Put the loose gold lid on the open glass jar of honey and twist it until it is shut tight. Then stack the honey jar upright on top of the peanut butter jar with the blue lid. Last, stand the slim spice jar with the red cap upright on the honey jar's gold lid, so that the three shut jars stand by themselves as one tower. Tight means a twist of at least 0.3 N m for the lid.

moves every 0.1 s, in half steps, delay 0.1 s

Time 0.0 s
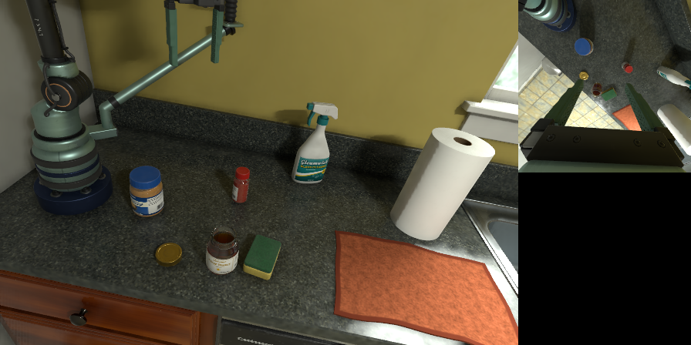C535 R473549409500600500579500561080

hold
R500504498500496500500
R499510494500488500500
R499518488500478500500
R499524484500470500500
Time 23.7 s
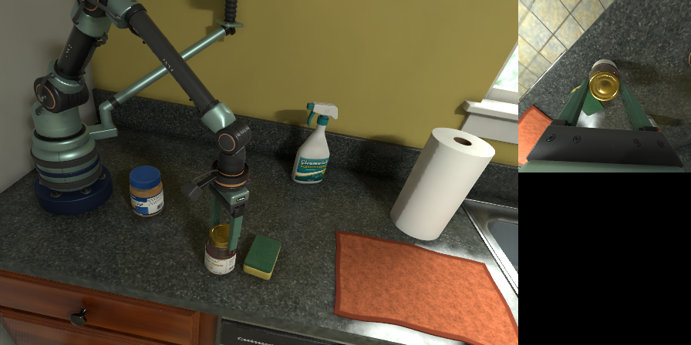C535 R496624365500600500446500584058

R500504500500540498500
R500504500500540500500
R500504500500540500500
R500504500500540500500
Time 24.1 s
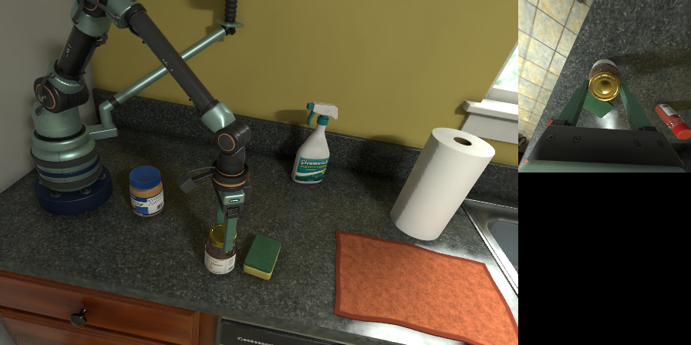C535 R497624365500600500472500596058

R500504500500540500500
R500504500500540500500
R500504500500540500500
R500504500500540500500
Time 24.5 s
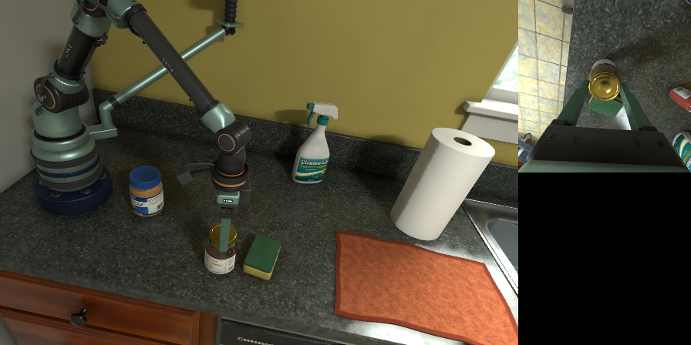C535 R497624364500600500500500600058

R500504500500540500500
R502504500500540498500
R502504500500540498500
R502504502500540500500
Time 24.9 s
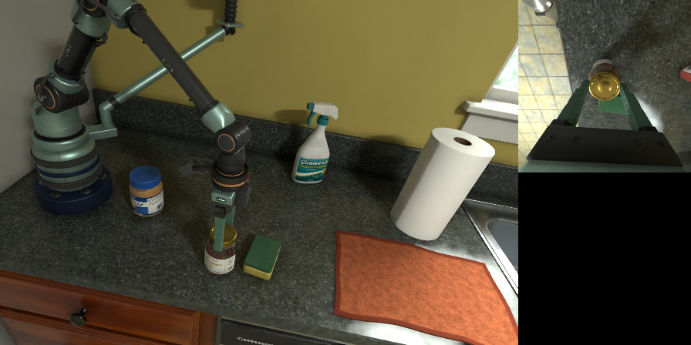C535 R497624364500600500529500596058

R502504502500538500500
R500504500500524498500
hold
R500504498500502500500
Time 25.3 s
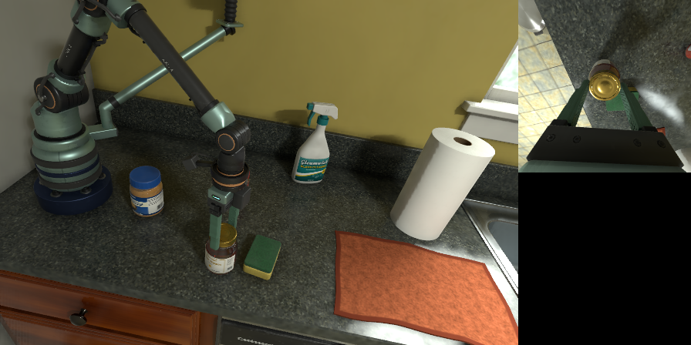C535 R497624364500600500545500589058

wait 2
R500508498
R502510498500502500500
R500514498500510500500
R500516498500520500500
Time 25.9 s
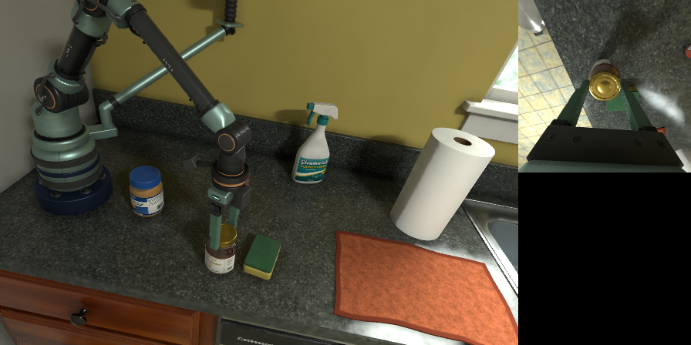C535 R497624364500600500547500588058

R500516498500530498500
R500516498500536500500
R500516498500540500500
R500516500500540500500
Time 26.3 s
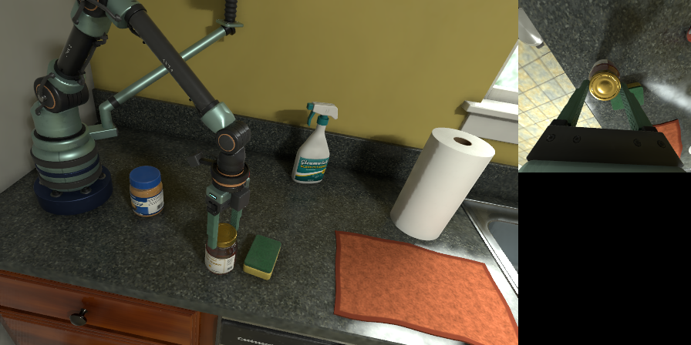C535 R497624364500600500565500576058

R500518500500542498500
R500518500500542498500
R500518500500540500500
R500518500500540500500
